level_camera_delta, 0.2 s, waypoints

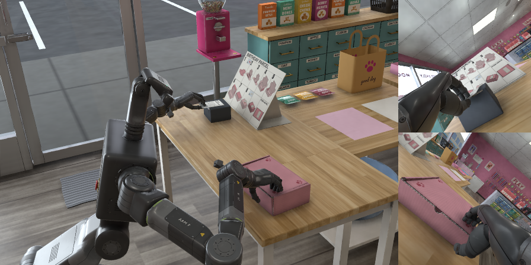R 182 898 1297, 26 95 19, 77 -32 55, 57, tips 15 11 124, 21 83 125, 4 83 125, -12 83 122, -28 85 109. L -30 897 2094, 80 54 25, -52 84 -16, 1, tips 16 -39 123, 21 -54 125, 4 -55 124, -13 -52 122, -28 -53 109. Base. Camera 1738, -2 45 89, 100 5 0

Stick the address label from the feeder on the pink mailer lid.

R499503500500500501498t500500500i500500500m500496500r500500500l500500500 L501494500500500500499t499492497i500504499m500501500r500502499l500500500 B500500500
